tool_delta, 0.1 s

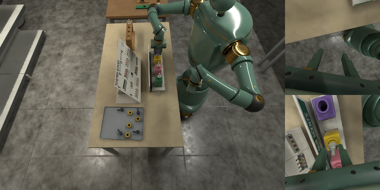R 89 905 820, 0 100 0, 100 0 -1, 32. L 266 861 450, 0 100 -1, 44 1 90, 50. Base. Camera 1071, -3 89 45, 100 3 0

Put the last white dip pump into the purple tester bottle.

R502498473 L500500500 B500500500
